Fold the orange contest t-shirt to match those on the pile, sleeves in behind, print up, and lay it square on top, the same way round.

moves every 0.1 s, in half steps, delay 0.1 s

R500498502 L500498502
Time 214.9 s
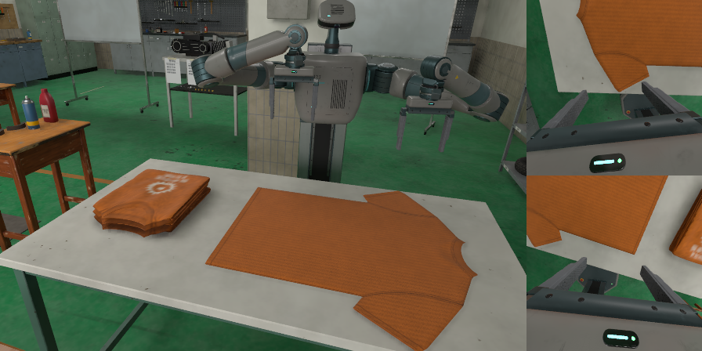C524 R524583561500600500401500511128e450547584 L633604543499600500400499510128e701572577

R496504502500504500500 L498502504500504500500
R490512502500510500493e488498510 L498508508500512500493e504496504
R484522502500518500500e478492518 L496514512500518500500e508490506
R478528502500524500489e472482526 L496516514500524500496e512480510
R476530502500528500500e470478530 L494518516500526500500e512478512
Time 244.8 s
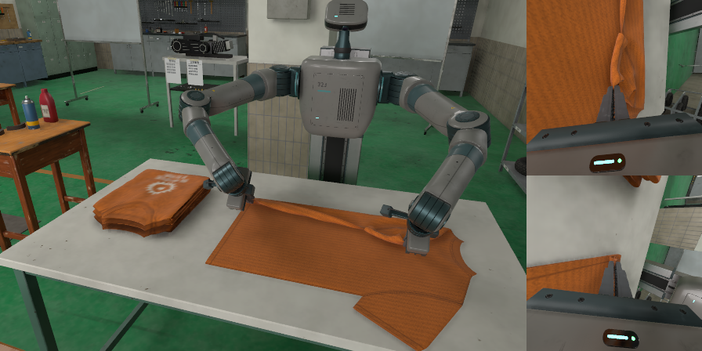C524 R490649533520565574519424562004e442573555 L605649471519574565520433571003e641572493

R500498500 L500498498
R500498500496502501500 L499498494498500500500
R500498498494500501500 L498498488
R500498498492500501500 L498496486496500501500
R500498498492500501500 L495496485496500501500
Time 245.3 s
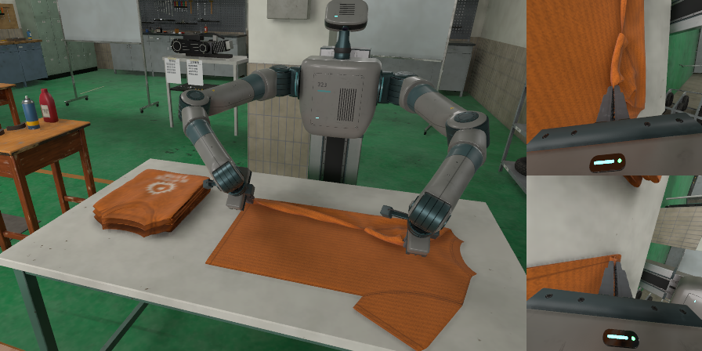C524 R490649533520566572519425564004e441572556 L605649469518575564520433572003e639572493

R500498498492500503500 L497496484496500501500
R500498498490500504514 L498498486494500503514
R500496498489500504505 L498496490492500503505
R500496498487500504497 L499496494490500504500
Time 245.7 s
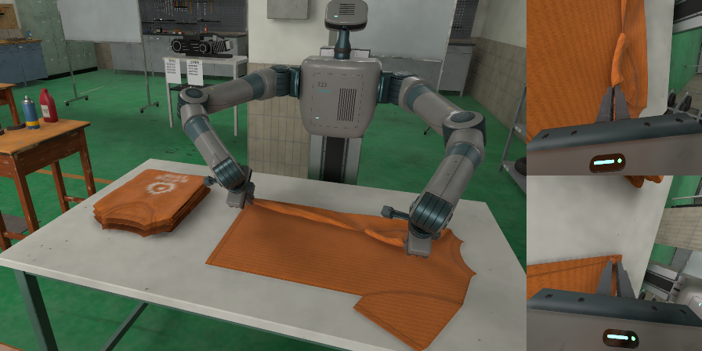C524 R490649532519570569520429567018e440571557 L604649466518576562520435573012e638572493

R500494498486500502500 L499494496489500504508
R500496498484500503507 L500496498488500502515
R500494498485500505500 L500496498489500504500
R497496492485500505500 L497496492487500504500
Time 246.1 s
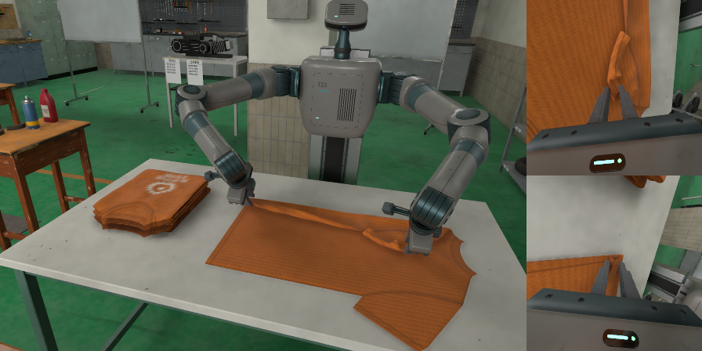C524 R490648532517576563521435573022e437568560 L604649465516580557522440577022e642569493

R493498485485500505500 L497496484485500505500e508486499
R492500475485500505500 L494498479485500505500e498484498
R493500471485500505500 L494500475485500505500e496488499
R493498469485500505500 L491498473485500505500
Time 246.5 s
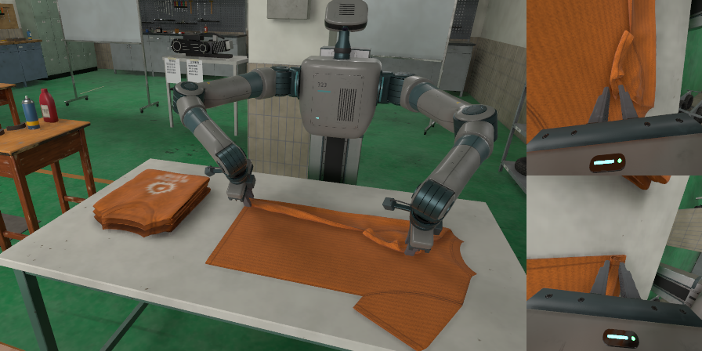C524 R489648529515582556523442578022e436566561 L603649462514585551523447582022e644566493

R493500469485500505500 L491500473485500505500
R491498469485500505500 L491498471485500505500
R491500469485500505500 L493498473485500505500
R491502469483500505500 L493500473485500505500
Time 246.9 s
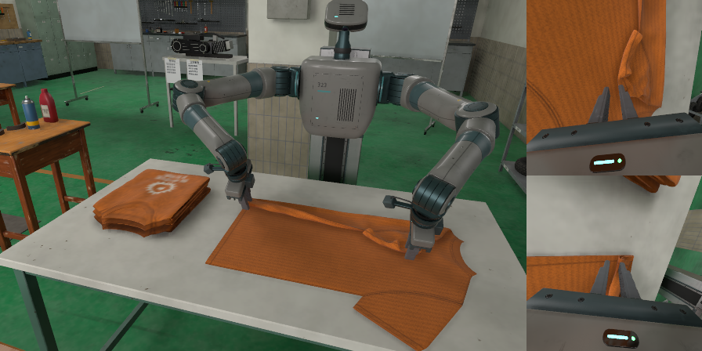C524 R487648523513586549525450583022e436565561 L601649457512589543524455586022e645565493

R490500467483500505500 L493500473485500505500
R490500467483500505500 L493500471483500505500
R490498467484500503500 L493500473483500505500
R490492467485500505500 L491494473483500505500
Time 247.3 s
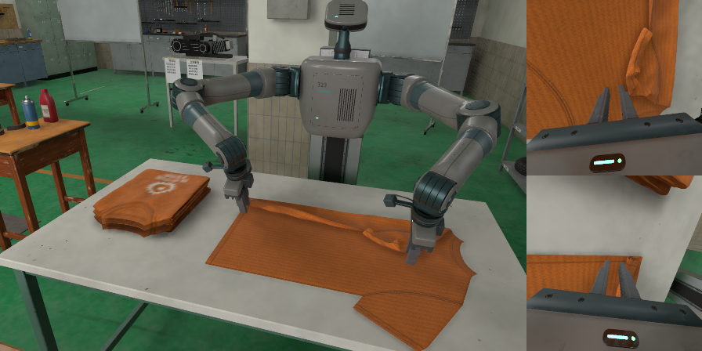C524 R486649517510591540526459587022e436563561 L600649452510593535526464590022e647564494

R490480463483500505500 L489482473483500505500
R489468461481500505500e502474498 L487468474481500505500
R489460461481500505500e500468502 L487462474481500505500
R489458461481500505500 L488460476481500505500e509470503
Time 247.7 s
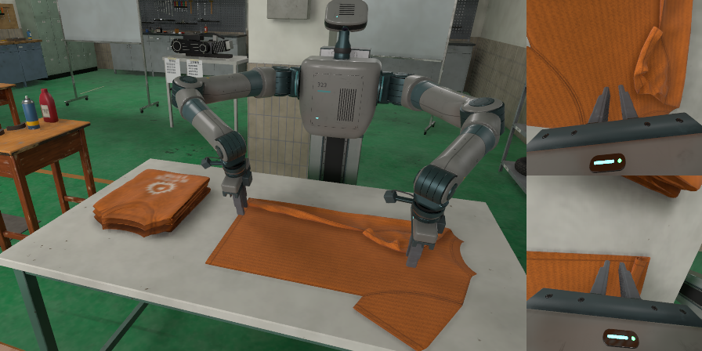C524 R484646511508595531527468591022e436559562 L598646447507597525526474593022e649560494

R489460459481500505500 L490462475481500505500
R490466465483500505500 L492462479485500505500
R492478479 L494476489
hold
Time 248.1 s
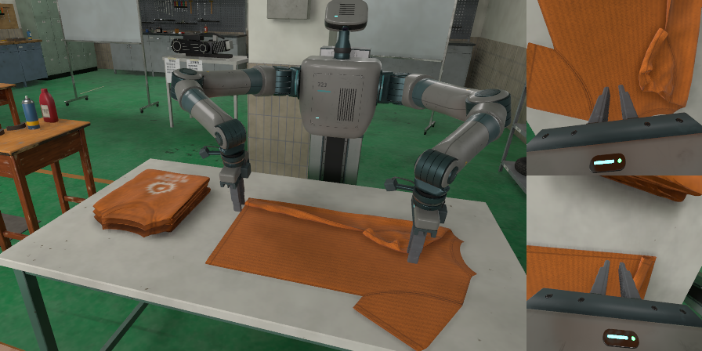C524 R482640505506597522528477593022e435555562 L597641443505599516527483595022e651556495

L498496500498500500500
L500498500
hold
hold
